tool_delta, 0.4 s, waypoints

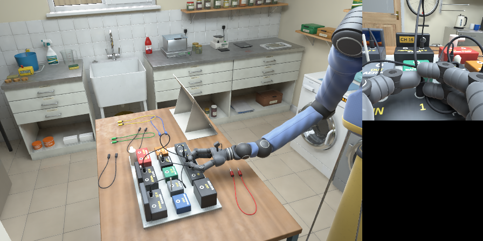R 10 787 979, -98 13 -12, -12 1 99, 0, tips 0 -15 160, 15 2 160, -15 11 161. Base. Camera 871, -2 50 87, 100 3 0

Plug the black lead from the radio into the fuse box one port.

R504501495500500499517t500493499i500519500m500509499 B500500500
